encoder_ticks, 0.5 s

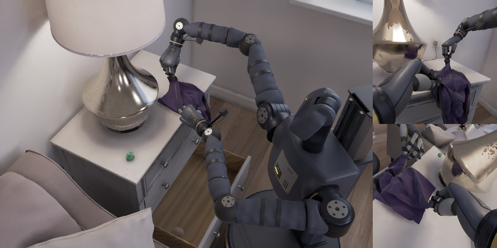R joints 19 110 -30 63 -30 84 98, 362 -645 813, 1 2 -100, 71 70 2, 0, tips 15 53 120, 24 56 127, 5 38 118, -10 43 56, -22 41 51. L joints 84 -21 -92 81 20 -27 108, 334 -433 796, -24 -76 -61, -66 58 -47, 0, tips 13 -42 126, 25 -47 125, 6 -52 128, -12 -74 122, -22 -42 51. Torso joints 393. Camera 692 661 2007, -19 -63 -75, -96 28 1
2259,3304,1708,2766,1701,3004,3162,0,15,53,120,24,56,127,5,38,118,-10,43,56,-22,41,51,3003,1808,1004,2972,2274,1741,3279,0,13,-42,126,25,-47,125,6,-52,128,-12,-74,122,-22,-42,51,393

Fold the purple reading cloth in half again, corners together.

2326,3342,1603,2827,1729,2922,3209,0,19,74,108,19,35,117,5,37,117,-10,43,56,-22,42,52,3003,1808,1004,2972,2274,1741,3279,0,20,-80,106,18,-31,116,4,-30,114,-12,-74,122,-21,-41,51,393
